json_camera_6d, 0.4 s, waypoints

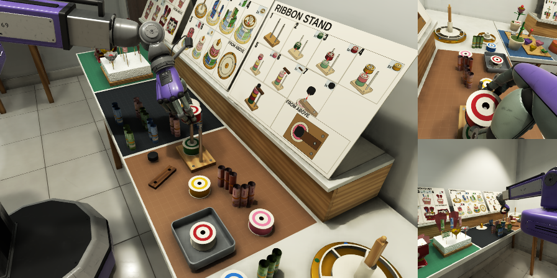R -51 -73 857, 43 71 57, 4 61 -79, 52, tips 15 13 122, 24 80 123, 6 79 124, -9 30 71, -18 31 63. Base. Camera 616, 0 -79 -61
{"arm": {"position": [-0.051, -0.073, 0.857], "rotation": [0.904, -0.357, -0.235, 0.036, 0.611, -0.791], "gripper": 0.052, "thumb": [0.015, 0.013, 0.122], "index": [0.024, 0.080, 0.123], "middle": [0.006, 0.079, 0.124], "ring": [-0.009, 0.030, 0.071], "little": [-0.018, 0.031, 0.063]}, "base": [0.000, 0.000, 0.000]}

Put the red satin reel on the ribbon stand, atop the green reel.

{"arm": {"position": [-0.051, -0.049, 0.877], "rotation": [0.904, -0.358, -0.235, 0.037, 0.612, -0.790], "gripper": 0.037, "thumb": [0.015, 0.017, 0.121], "index": [0.023, 0.079, 0.123], "middle": [0.006, 0.074, 0.123], "ring": [-0.009, 0.029, 0.070], "little": [-0.017, 0.032, 0.064]}, "base": [0.000, 0.000, 0.000]}
